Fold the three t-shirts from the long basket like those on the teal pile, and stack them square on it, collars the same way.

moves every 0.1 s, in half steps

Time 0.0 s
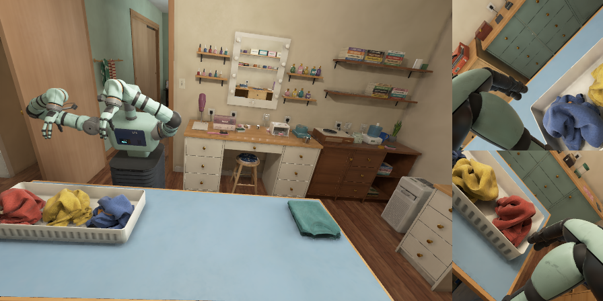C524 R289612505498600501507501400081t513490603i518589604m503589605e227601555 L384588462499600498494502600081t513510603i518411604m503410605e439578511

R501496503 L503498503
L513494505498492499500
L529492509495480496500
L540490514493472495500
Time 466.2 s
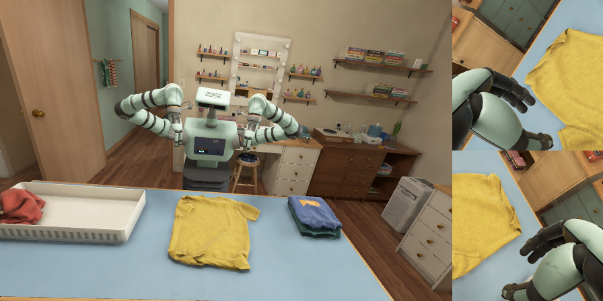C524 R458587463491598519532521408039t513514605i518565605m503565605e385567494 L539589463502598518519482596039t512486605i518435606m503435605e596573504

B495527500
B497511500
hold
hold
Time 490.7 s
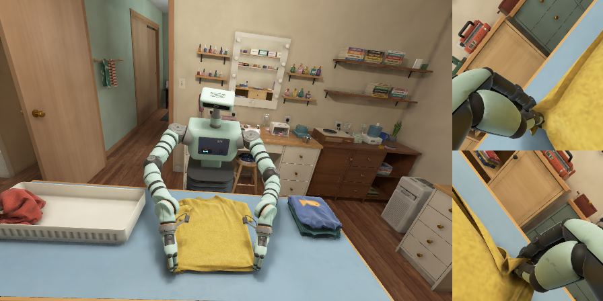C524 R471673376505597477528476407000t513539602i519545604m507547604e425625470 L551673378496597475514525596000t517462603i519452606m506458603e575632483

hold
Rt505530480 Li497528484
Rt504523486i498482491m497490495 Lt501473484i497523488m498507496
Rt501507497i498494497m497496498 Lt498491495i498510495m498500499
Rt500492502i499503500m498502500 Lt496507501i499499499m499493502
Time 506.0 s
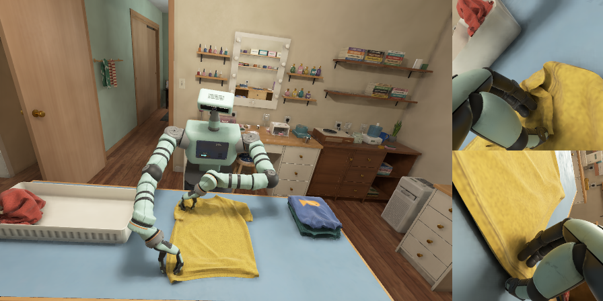C524 R466675372506590456599501514021t513523604i518555605m503558605e428628455 L472674449498600500599502513016t513473603i517446604m503443604e568626464

Rt500506499i500495499 Lt505464482i499525490m501513495
Rt501514496i499490497m500495499 Lt503477489i499516494m501510497
Rt502524490i499483494m500492497 Lt499519506i500490503m500494503
Rt504530484i499479490m501488495 Lt499521509i499490504m499494504
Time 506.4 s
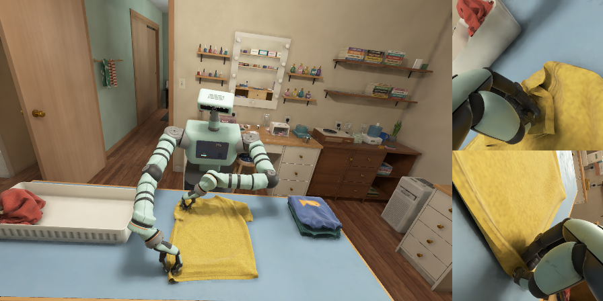C524 R466676372505590457599501514001t514535600i517547602m503551603e428629455 L472674449498600500599502513000t512461599i518452603m504449603e568626464

R500496506t503521489i500485493m501491497 Li500492503
Rt504523487i499482491m500493498 Lt500504502i499498501
Rt504523487i499480491m500495499 Lt501488497i498507498m500504499
Rt505522488 Lt503478492i499513495m501507497
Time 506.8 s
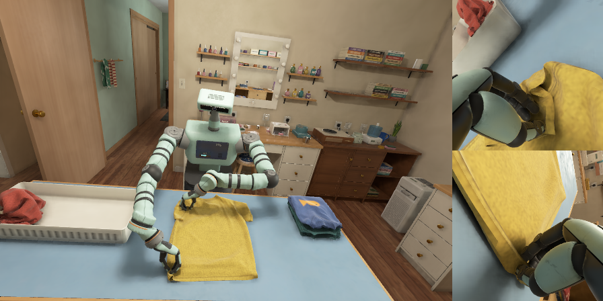C524 R466675372505590456599501514000t513538600i518547603m504546602e428629455 L472674449498600500599502513004t513467603i517451604m503448605e568626464

Rt503518491i499482493m500496499 Lt503478491i499514495m501508497
Rt504519490i498481492m500494499 Lt504477486i499516492m500509496
Rt503518491i498482492 Lt504477486i499518491m500508497
Rt503516493i498484493m500495499 Lt500512505i500496502m500497503
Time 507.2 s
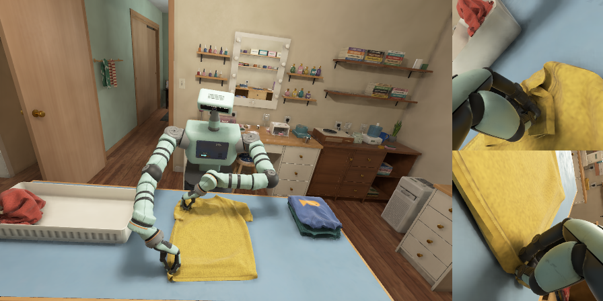C524 R466675372505590456599501514000t513538601i519545604m504545603e428628455 L472674449498600500599502513000t512456599i518455603m503455602e568626464

Rt502512495i498488495m500497499 Lt501507504i499499501m500497502
Rt504522488i496481491m500493497 Lt502495498i499507497m500502499
Rt505529481i496476487m501490495 Lt500502503i500502501m500503501
Rt506530480i496476486
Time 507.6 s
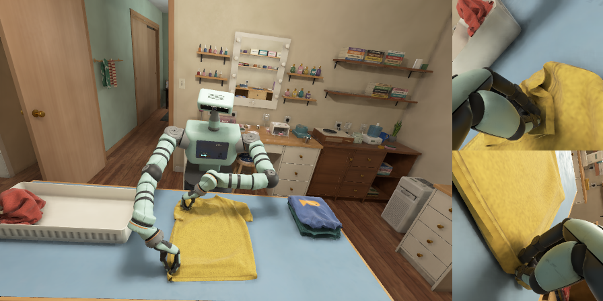C524 R466675372505590456599501514000t512537602i518543605m504544603e428629455 L472674449498600500599502513000t512463604i518453605m503455605e568626464

Rt506531480i497475485m501490495 Lt501501502i500502501m500502501
R500500504 Lt501496500i500505500m500505500
Rt506531479 Li500506499
Ri497474484m500489494 Li500507498m500505500
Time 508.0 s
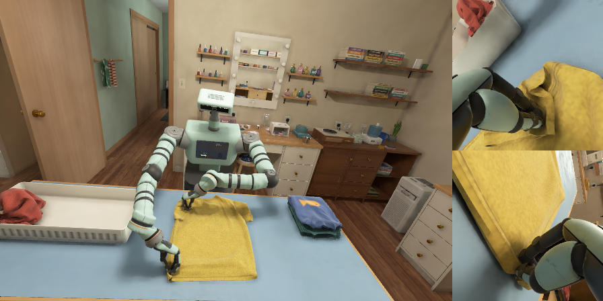C524 R466675372505590456599501514000t512538602i518544605m504544604e428628455 L472674449498600500599502513000t512464605i518456606m503458606e568626464

Rt506532479 Lt501489496i499509497m500503498
Lt504471487i497519491m501509495
Lt506459475i496528484m502514491
Lt507459473i496529482m501515491
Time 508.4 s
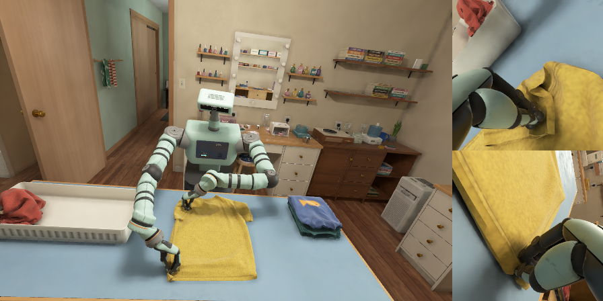C524 R466675372505590456599501514000t513538602i519543605m507544604e428628455 L472674449498600500599502513000t511458604i518461605m503460605e568626464

Lm501515491
Lt508463474
Lt508463474
R504492506499500502500 L506484502501500503500
R512480507498502506500 L513460505500500506500
R520470508494504509500 L519450506499500508500
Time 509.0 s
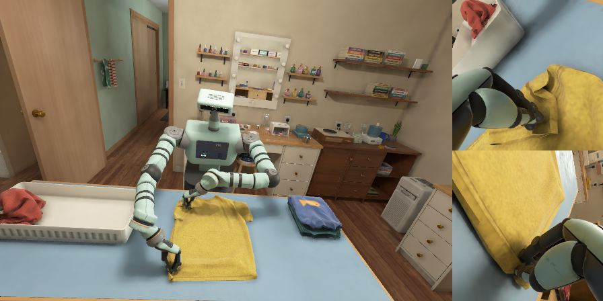C524 R467674372503590456599503514000t513538602i519544605m507544604e427629455 L473670450495600500599505513000t511457603i518461604m503461605e570624464

R524466510494504509500 L524458505499500508500
R526470510494502509500 L527470507501500509500
R529472509494502509500 L530480506501500509500t501505501i500497501m500498501
R531474508494504509500 L532486506501500509500t501506501
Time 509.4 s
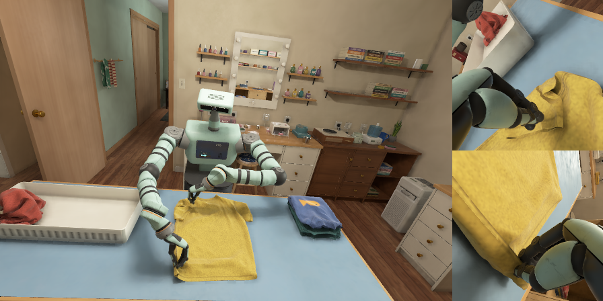C524 R472667373496588452599510511000t513538602i519544605m507545604e426627455 L478663450488599500598512513000t511458604i518460605m503460605e578622467

R536478508494502509500 L534490507499500508500m500498500
R536482508494502509500 L536494508499500508500t502496498i499505498m500501499
R537486511494502509500 L536496506501500509500t503485494i498512495m501505497
R537490511494502509500 L536500506501500509500t504479489i498517492m501507496
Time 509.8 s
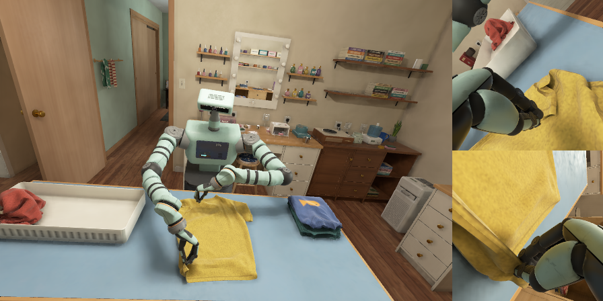C524 R480664374489585448598518508000t513538602i519544605m507545604e429626454 L486662451481598500597518513000t511460603i518458605m503459605e588624472

R536494508493504508500e526488495 L536504508499500508500
R536500508493504508500 L536508508499500508500t504482490i498514493
R535502510494502509500 L534510507501500509500t505480489i499515492m500508495
R533506509494502509500 L532512506501500509500t505477487i498516491m500509495
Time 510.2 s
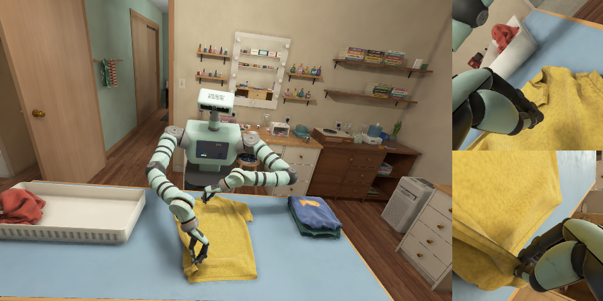C524 R488664375482582445597524505000t513538602i519544605m507544604e434624454 L494664453475597499596525513000t511458603i518461604m503459605e597627479

R531510508494502509500 L532512506499500508500t505476486i498516491m501509495
R527514509494502509500 L529512508499500508500t505478487i498515492
R525516508493502508500 L526514506499500508500t505480489i498514493m502508496
R523518507493502508500 L522516505499500508500t505483491i498512494m502506497
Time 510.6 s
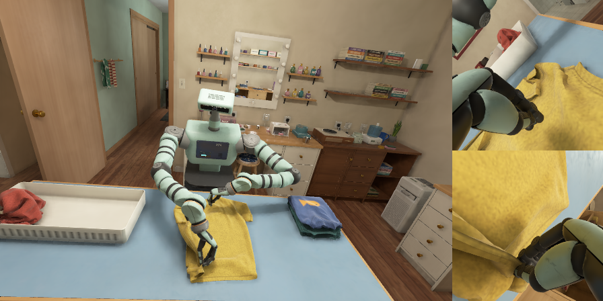C524 R495667376476578441595531502000t513538602i519543605m507544604e439624454 L500667454468595498594532513000t511457602i518461604m502459605e604631486

R519520507494502509500 L517516505499500508500t504486493i499510495m501505497
R512514507495500507500 L511512504500500506500t502498499i499502499m500502499
L506504502t504487494i499509495m501505497
R499498504 Lt506477487i499516491m502509495
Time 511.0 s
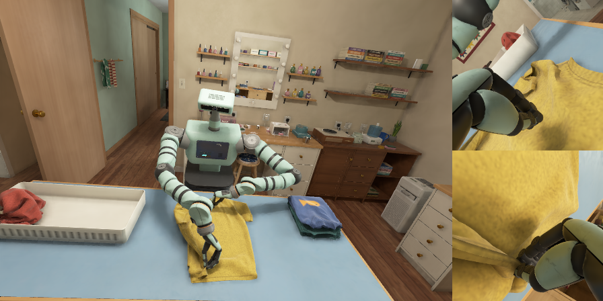C524 R498670376472574439594535500000t513538602i519543605m507544604e443625455 L504670454463593498592536513000t510458602i516461604m503458605e607633490

Lt507473483i499520489m502511494
Lt507474484i500518490
Lt505482490i499513493m503507496
Lt504489494i499508496m502505497
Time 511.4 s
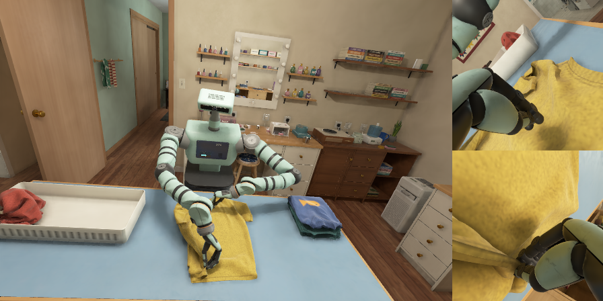C524 R498670376472574439594535500000t513538602i519543605m507544604e443625455 L504670454464593498592536513000t510456602i517463603m502459605e607633490

R495498502 L494496504t505482490i499512494m502508496
Lt506474483i497517489m501512493
R497496503 Lt503492496i499506497m501505497
hold
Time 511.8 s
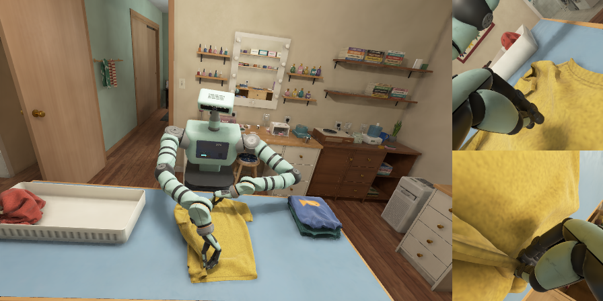C524 R497671376472574439594535500000t513538602i519543605m507544604e443626455 L503670454464593498592536513000t511456601i518464603m503458605e606633490

Lt506474482i497517489m501512493
Lt503486494i498508496m500508497
Lt506470478i496520487m501514492
Lt506474482i498517489m501513492
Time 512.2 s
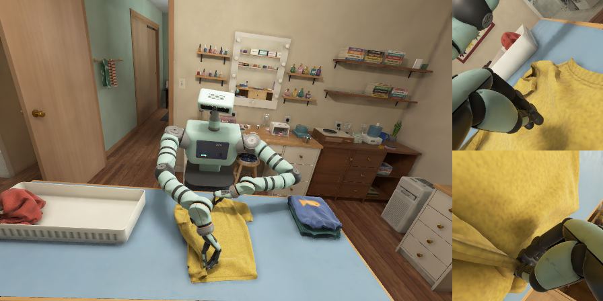C524 R497670376472574439594535500000t513538602i519543605m507544604e443626455 L503670454464593498592536513000t511453601i517465603m502459605e606633490

Lt505486492i499510495m502508495
Lt505485491m501508495
Lt505482489i498512493m501509495
Lt502504502i500498501m501502500
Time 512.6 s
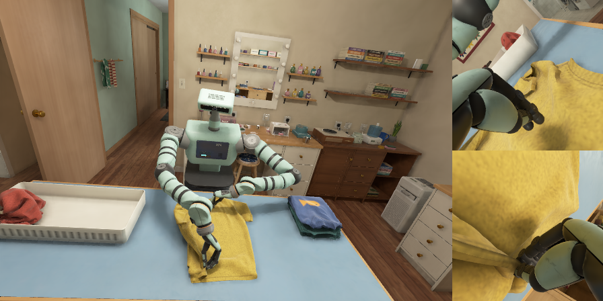C524 R497670376472574439594535500000t513538602i519543605m507544604e443626455 L503670454464593498592536513000t511453600i518464603m502460604e606633490

Lt502507503i500497501m502500500
Lt504493497i499506497m502505498
Lt501507503i500498501m501500500
Lt501504502i499500500m500501500
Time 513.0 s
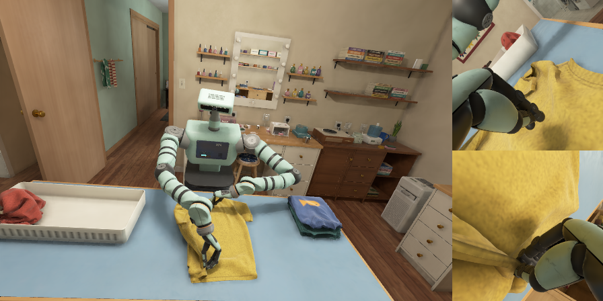C524 R497670376472574439594535500000t513538602i519543605m507544604e443626455 L503670454464593498592536513000t512455602i519461605m503459605e606633490

Lt501508503i499497501m500499500
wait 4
Lt501507502
hold
Lt501503501i499501499m501501499
Lt502495498i499507497m501503498
Lt503491496i498509496m501505497
Lt502493497i498507497m500504498
Lt503489495i499510495m500505497
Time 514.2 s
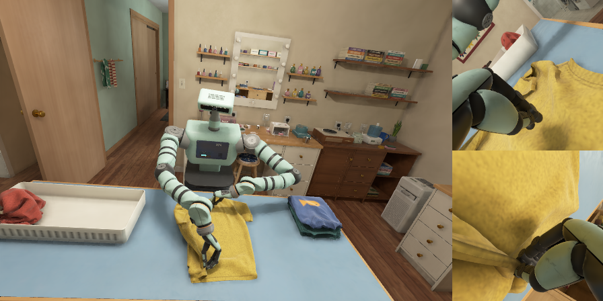C524 R497670376472574439594535500000t513538602i519543605m507544604e443626455 L503670454464593498592536513000t511456601i516460605m503459605e606633490

Lt504486493i500513493m501506496
Lt504490495i500511495m502505497
Lt505487494i500513494m502506497
Lt505479487i498517490m501510494
Lt501497499i498504498m500503498
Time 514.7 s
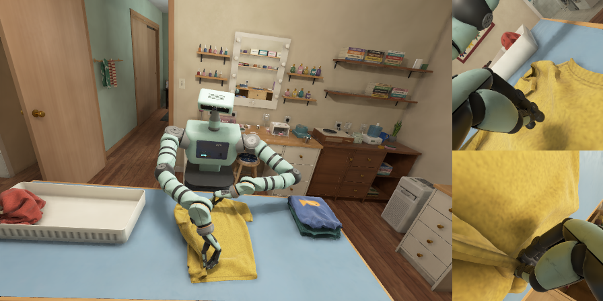C524 R497670376472574439594535500000t513538602i519543605m507544604e443626455 L503670454464593498592536513000t512454601i518464603m504460605e606633490

Lt501503502i499500500m500501500
Lt504482489i498513493m501509495
Lt504484490i498512493m501509495
Lt503497499i499504498m501504498
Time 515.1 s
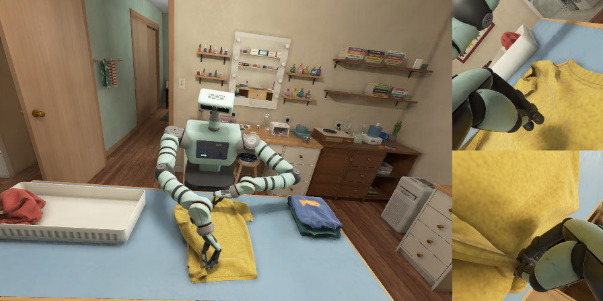C524 R497670376472574439594535500000t513538602i519543605m507544604e443626455 L503670454464593498592536513000t511452600i517464603m502460604e606633490

Lt503499500m502502499
Lt504490495i499508496m502505497
Lt504491495i499508496
Lt504489494i499509496
Lt504486492i499510495m501507496
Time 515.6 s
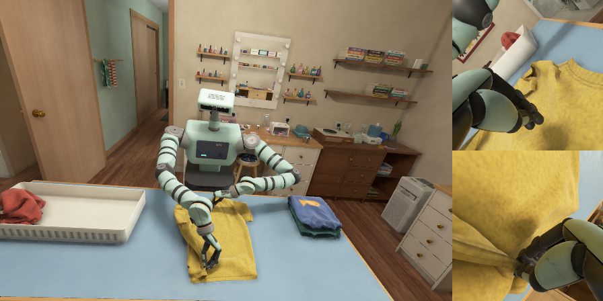C524 R497670376472574439594535500000t513538602i519543605m507544604e443626455 L503670454464593498592536513000t511453601i517464603m503460605e606633490

Lt504485491i499511493
Lt502499500i500502499m500502499
Lt504484490i498512493m501508495
Lt505481487i498514492m501509494
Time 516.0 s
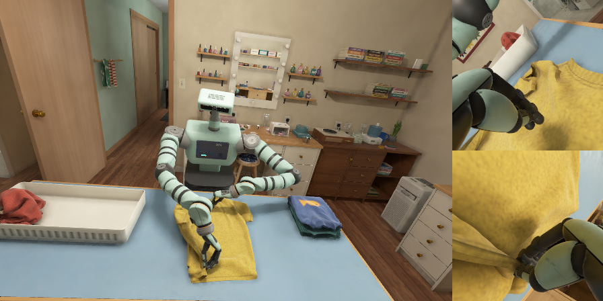C524 R497670376472574439594535500000t513538602i519543605m507544604e443626455 L503670454464593498592536513000t511453601i518464603m502460605e606633490

Lt504486492i498510494m502507496
Lt505485491i498511494
Lt506480487i498515491m501509495
Lt505476482i497518488m499511493
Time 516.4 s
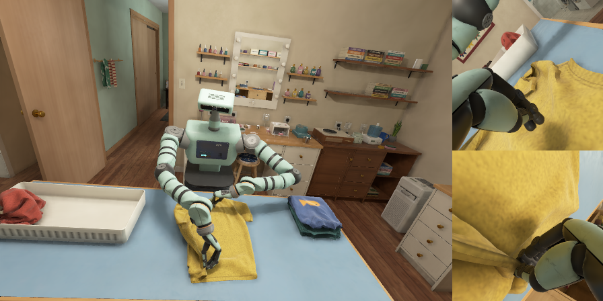C524 R497670376472574439594535500000t513538602i519543605m507544604e443626455 L503670454464593498592536513000t512451600i517465603m505464602e606633490

L487484499500500494500t505481486i497515490m500506496
L469462496502500486500t503495497i499503498m500499500
L455450493502500479500t502515505i501490503m499490503
L452448491501500477500t502526506i502481503m499484503
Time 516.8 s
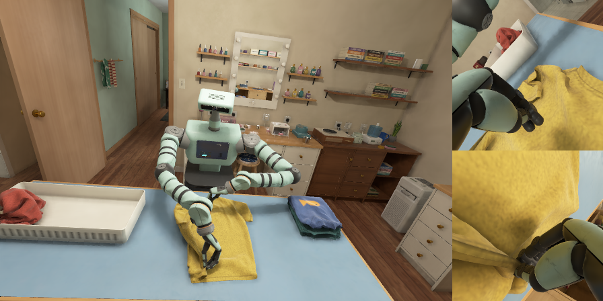C524 R497670376472574439594535500000t513538602i519543605m507544604e443626455 L498664453473596499595527513000t511450599i517464602m504464601e600627481

L444456488501500477500t502530506i501479503m499481504
L429468482503500477500t501530506i501481503m499477505
L418476480503500477500t501530507i501477505m499478507
L413478480500500478500i501476507
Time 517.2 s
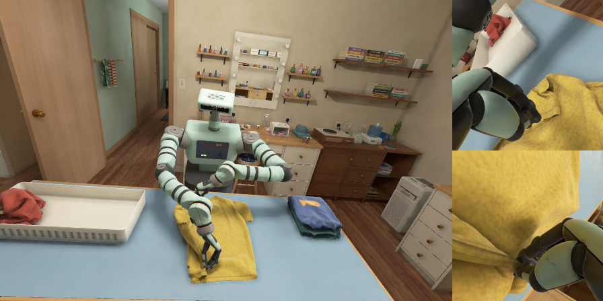C524 R497671376472574439594535500000t513538602i519543605m507544604e443626455 L484657449491600501599509513000t512453596i517463598m504460597e582616467

L434482486500500485500i501476507m499481508
R499496504
L497496501
Lm499481507
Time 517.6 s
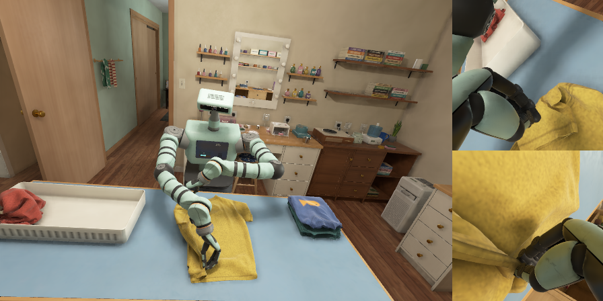C524 R497671376472574439594535500000t513538602i519543605m507544604e443626455 L476655447498600501599502513000t512453596i517463598m504460596e571612463

hold
hold
Lm499483508
L500498500
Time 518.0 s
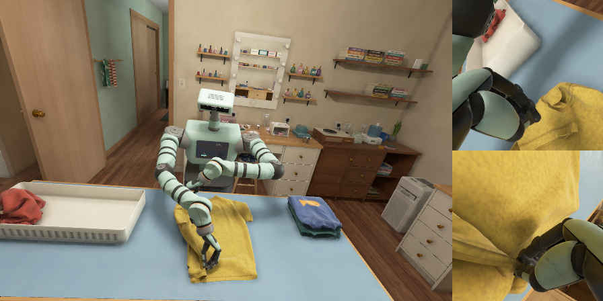C524 R497671376472574439594535500000t513538602i519543605m507544604e443626455 L476655447497600501599502513000t512453596i517463598m504459595e571612463

Lm499484508
Lm499483508
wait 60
Lt501526509i501479508m499483510
Lt501532508i501474507m499478509
Lt501538508i501469507
Lt500542508i501464507m499470508
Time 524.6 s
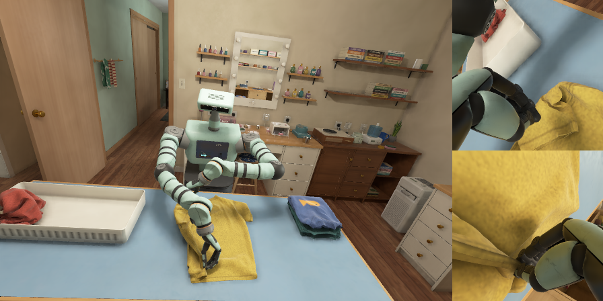C524 R497671376472574439594535500000t513537602i519543605m507544604e443626455 L476655446497600501599502513000t512453596i517462598m504459595e571612463

Lt499547509i502459508m499465509
Lt498551509i502461509m499464510
Lt503535502i500472501m501477503
Li499489499
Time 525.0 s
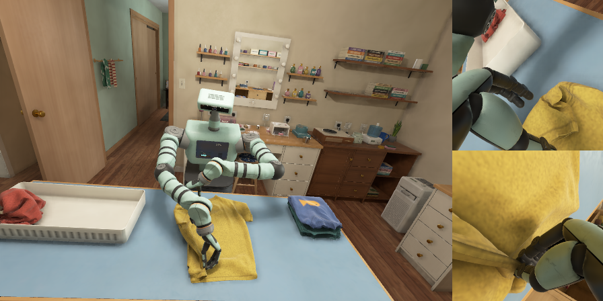C524 R497671376472574439594535500000t513537602i519543605m507544604e443626455 L476655446497600501599502513065t511500605i519423606m503422605e571612463

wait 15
Rt506533478
hold
hold
hold
hold
Ri496474484
hold
hold
hold
hold
hold
hold
hold
hold
hold
Rt506533477
hold
hold
hold
hold
hold
hold
hold
hold
hold
hold
hold
hold
hold
hold
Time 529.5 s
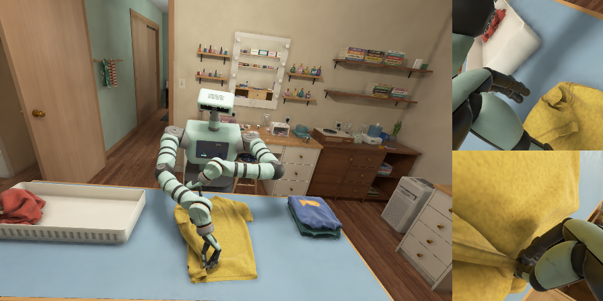C524 R497671376472574439594535500000t513537603i519543605m507545604e443626455 L476655446497600501599502513075t513504604i518417605m504417606e571612463

L467512508498500499500t500496500i500504500m500503500
L434528514t500492500i500508500m500507500
L422534516t500488500i500511500m500511500
L428534514498498499500t500489500i500511500m500512500
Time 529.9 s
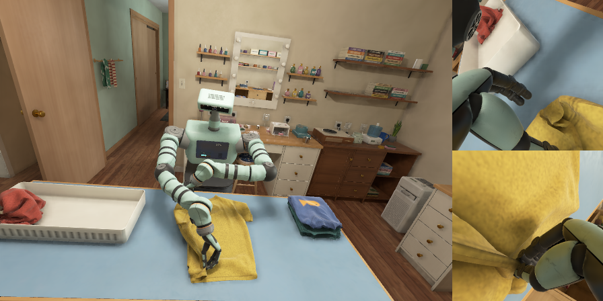C524 R497671376472574439594535500000t513537603i519543605m507545604e443626455 L464661448498600501599502513060t513497605i518425605m504424606e560615461

L455536510t500489500i500511500m500512500
L487536506t500495500i500503500m500501500
L501536503t501481497i499511498m500505498
L501534503t500498500i500502500m500503500
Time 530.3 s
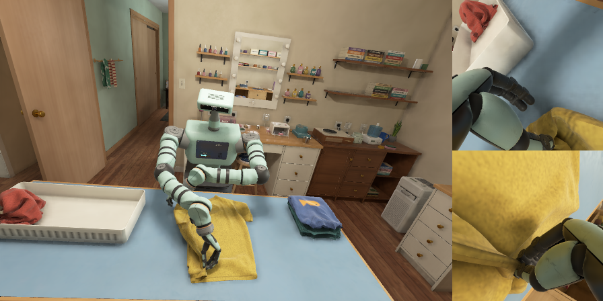C524 R497671376472574439594535500000t513537603i519543605m507545604e443626455 L459669449498600500599502514039t513485604i518435605m504432605e554620462

Rm497488493 L499534502500500500500t500492499i500507499m500506499
L499532502t499506501i500497501m500501501
L501518503
Rm497488493 L501504503
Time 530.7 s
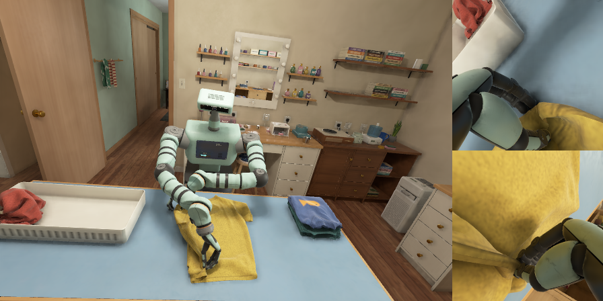C524 R497671376472574439594535500000t513537603i519543605m507545604e443626455 L458676449499600500599501514033t513482604i518437605m504436605e554625462

Li500499500
Lt500505501
Ri496474484 Lt500506501
hold
Rm500488493 Lt500507501
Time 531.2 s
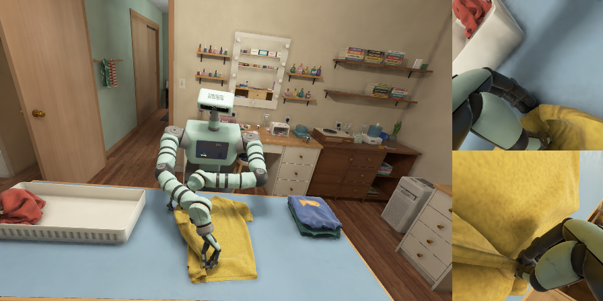C524 R497671376472574439594535500000t512537603i518542605m504544604e443626455 L458676449499600500599501514035t512483604i517436605m504435606e554624462

Lt501502500i500502500m500502500
Lt501498500i500503500
Rt507533477 Lt501488498i500508499m500505499
Lt501500500i500501500m500501500
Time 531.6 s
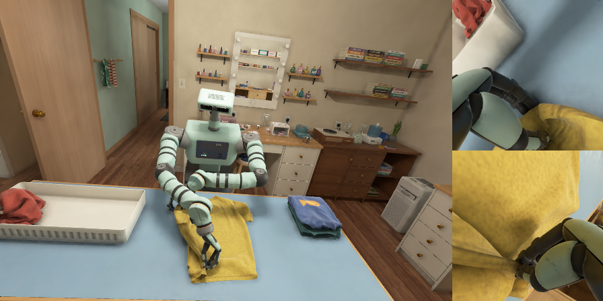C524 R497671376472574439594535500000t511538603i518542605m503544604e443626455 L459676449499600500599501514027t512480604i517441605m504439605e554624462

Lt501490498i500507499m500504499
L499500502t500502500i501500500m500501500
Lt500498500i500502500
Lt502483495i500511497m500506498
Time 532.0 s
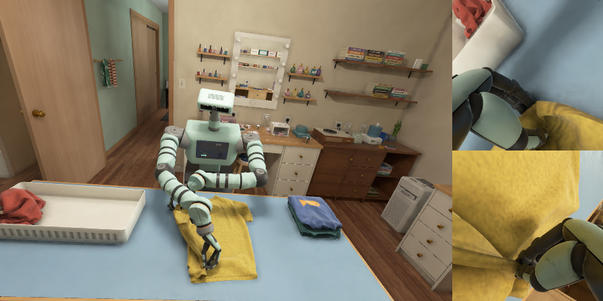C524 R497671376472574439594535500000t511538602i518542605m503544604e443626455 L459676449499600500599501514023t513478603i518443605m504440605e554625462

Lt504469487i499521492m500512496
Lt505465482i499524489m500514495
Lt504475486m500511496
Li499519491
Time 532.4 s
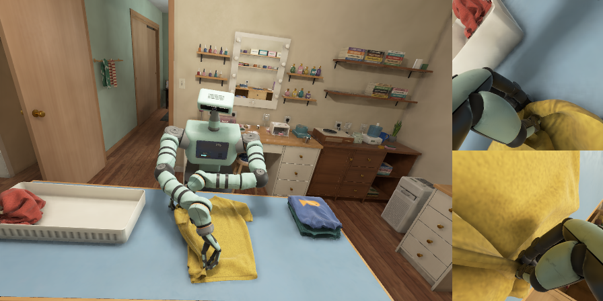C524 R497671376472574439594535500000t511538602i518542605m503544604e443626455 L459676449499600500599501514000t514463600i517451603m504451602e554625462

Lt504475485i499521490m500507498
Lt504474484i499522489m500508497
Li499523489m501509497
Lt504473483i498524488m501510496
Li499525488
Lt504472482i499525487m500510496
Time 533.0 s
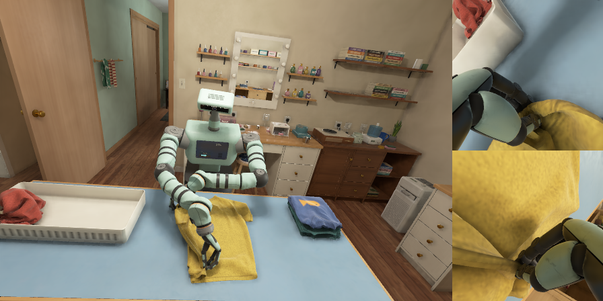C524 R497671376472574439594535500000t511538602i518542605m503544604e443626455 L459676449498600500599502514000t514464601i518452605m504453603e554625462

Lt504471482
Li499525486m500510495
Lt505470481i499526486m500511495
hold
hold
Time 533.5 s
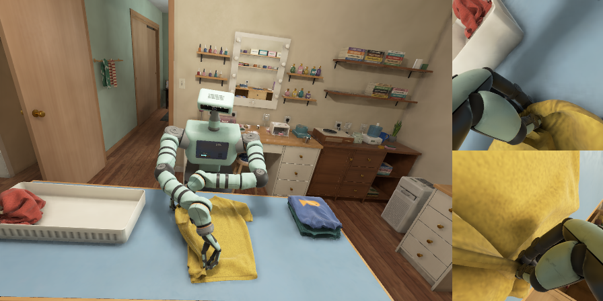C524 R497671376472574439594535500000t511538602i518542605m503544604e443626455 L459676449498600500599502514000t514464602i517452605m501455603e554625462

Lt505469480i499527485
Lm503510495
L501498503
hold
L501498503i498528485
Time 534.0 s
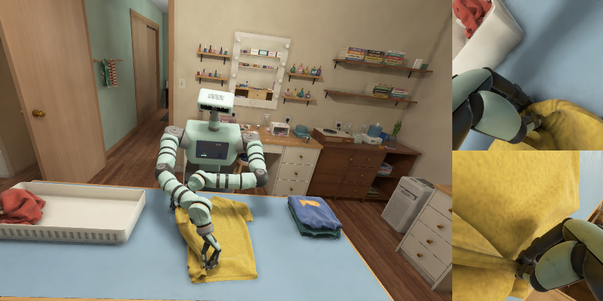C524 R497671376472574439594535500000t511538602i518542605m503544604e443626455 L459676449498600500599502514000t515463602i518452605m505454604e554625462

hold
hold
Lt504468479m499511494
hold
hold
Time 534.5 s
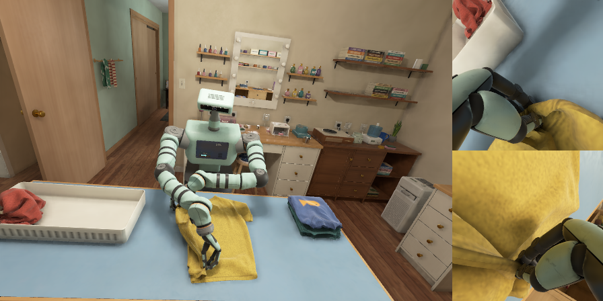C524 R497671376472574439594535500000t511538602i518542605m503544604e443626455 L459676449498600500599502514000t515464602i518452606m502456603e554625462

L507490503499500504500t504467479i497528484
L514476503499500508500
L519470506501500509500i497529484m503510495
L523470507501500509500t504467478
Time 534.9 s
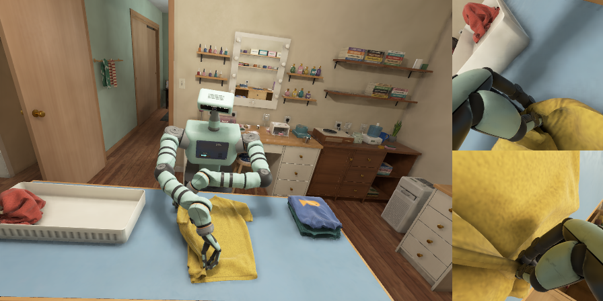C524 R497671376472574439594535500000t511538602i518542605m503544604e443626455 L462671450493600500599507514000t515463603i518451606m502457604e559624463

L525472508498500510500i497530483
L529476508498500510500m502511494
L531480508501500509500t504466477i497530483
L531482508501502509500
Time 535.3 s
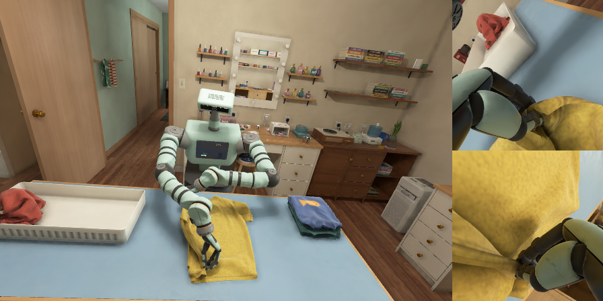C524 R497671376472574439594535500000t511538602i518542605m503544604e443626455 L468667451485599499598515514000t516463603i519452606m506456604e568624464

L531486508500502511500
L533492509500500511500
L533496509499500508500
L531500508499500508500
